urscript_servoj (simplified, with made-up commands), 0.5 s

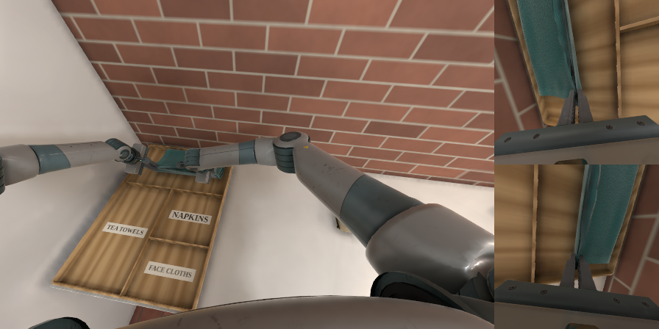R joints 68 -4 -102 68 47 -76 9, 667 101 857, 39 -11 -91, 88 -24 41, 8. L joints 80 45 -119 72 84 -30 -69, 747 396 857, 39 -11 -91, -88 24 -40, 7. Torso joints 857. Base. Head -7 51. Camera 133 -5 1576, 63 -7 -78, -11 -99 0
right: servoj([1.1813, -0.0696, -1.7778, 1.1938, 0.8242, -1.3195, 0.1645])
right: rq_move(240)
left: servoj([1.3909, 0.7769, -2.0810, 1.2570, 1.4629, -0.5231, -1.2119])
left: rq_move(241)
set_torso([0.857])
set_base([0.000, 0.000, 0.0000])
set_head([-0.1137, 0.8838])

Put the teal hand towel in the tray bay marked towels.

right: servoj([1.1626, -0.0716, -1.7849, 1.1954, 0.8734, -1.3039, 0.1613])
right: rq_move(244)
left: servoj([1.3736, 0.7783, -2.0907, 1.2585, 1.4879, -0.5606, -1.2329])
left: rq_move(246)
set_torso([0.855])
set_base([0.000, 0.000, -0.0001])
